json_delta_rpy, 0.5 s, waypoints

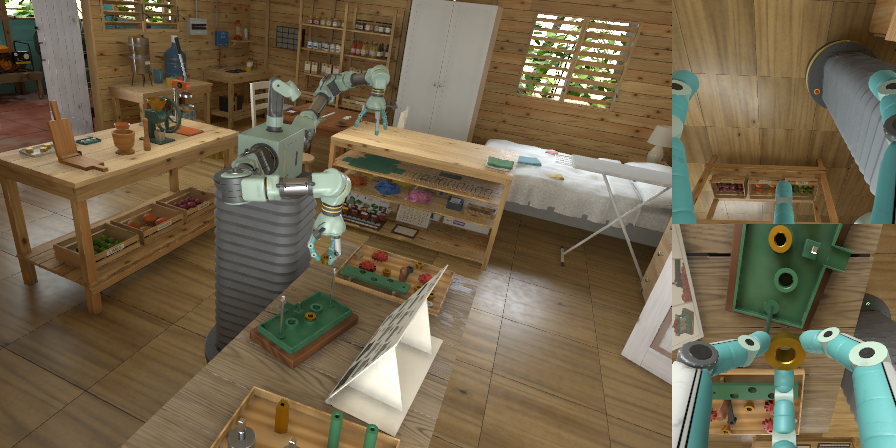R 436 -493 224, 0 0 -100, -81 59 0, 27, tips 0 -21 146, 20 12 146, -18 11 146. L 328 439 414, 0 0 -100, 44 -90 0, 142, tips 0 82 147, 71 -41 147, -71 -41 147. Base. Camera 761 -1640 910, -23 87 -43, 95 31 10

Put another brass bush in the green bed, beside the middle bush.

{"right": {"position": {"x": -6.9, "y": -29.0, "z": -119.2}, "rotation": {"roll": -0.4, "pitch": 0.0, "yaw": -3.3}, "grip": 0.09, "thumb": {"thumb_x": 0.0, "thumb_y": 15.6, "thumb_z": -7.4}, "index": {"index_x": -18.0, "index_y": -13.0, "index_z": -11.0}, "middle": {"middle_x": 19.5, "middle_y": -10.3, "middle_z": -10.8}}, "left": {"position": {"x": 0.9, "y": -1.0, "z": 0.1}, "rotation": {"roll": 0.0, "pitch": 0.1, "yaw": 0.0}}}
